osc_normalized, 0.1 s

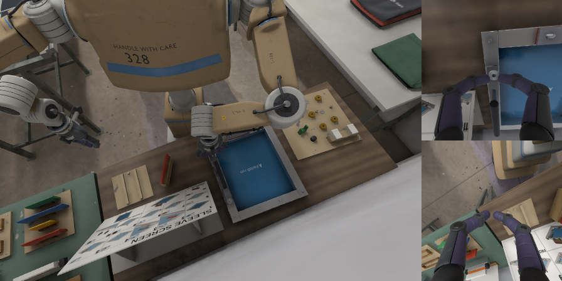R 260 -312 161, 0 0 -100, 20 98 0, 4, tips 0 -11 146, 0 10 146. L 282 126 61, 0 0 -100, -27 96 0, 12, tips 0 18 130, 0 -11 131. Base. Camera 574 165 836, -41 -5 -91, 3 100 -7

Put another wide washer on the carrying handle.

[0.000, 0.000, 0.000, 0.000, 0.000, 0.000, 0.92, 0.000, 0.000, 0.000, 0.000, 0.000, 0.000, 0.005, -0.003, -0.007, 0.000, 0.000, 0.000, 1.00, 0.000, 0.000, 0.000, 0.000, 0.000, 0.000, 0.000, 0.000, 0.000]
